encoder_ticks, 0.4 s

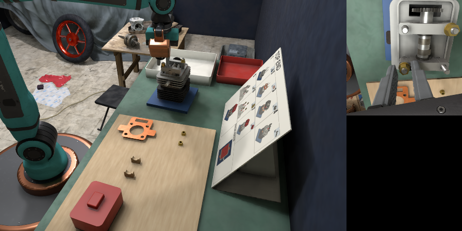R joints -5 -6 106 0 80 105, 597 45 959, 0 0 -100, 98 -18 0, 21. Camera 543 -861 1442, 8 77 -63, 100 -10 0
1994,1984,3251,2049,2953,3243,21

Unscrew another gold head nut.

1992,1983,3251,2047,2953,3583,6
